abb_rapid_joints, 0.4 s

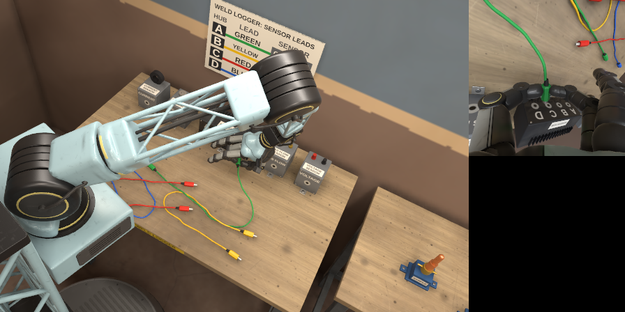R joints 36 63 30 99 -10 40 -134, 660 -49 93, -16 40 -90, -55 72 42, 9, tips 0 -18 156, 30 95 176, 0 14 160, -30 95 176. Torso joints 716. Base. Camera -102 -538 1227, 53 35 -77, 67 -73 13
MoveAbsJ [36.3,62.5,30.0,99.4,-10.5,39.5,-134.4], vmax, fine, tool0;
g_MoveTo 9.0;
Set_thumb [0.0,-18.4,156.5];
Set_index [30.3,94.7,175.9];
Set_middle [0.0,13.8,159.5];
Set_ring [-30.3,94.7,176.0];
Set_torso [715.8];
Set_base [0.0,0.0,0.0];

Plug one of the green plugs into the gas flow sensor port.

MoveAbsJ [45.2,70.1,31.0,88.6,-1.8,43.5,-131.1], vmax, fine, tool0;
g_MoveTo 0.0;
Set_thumb [0.0,-2.1,146.8];
Set_index [30.3,94.8,175.9];
Set_middle [0.0,-14.0,141.0];
Set_ring [-30.3,94.8,175.9];
Set_base [0.1,0.0,0.0];
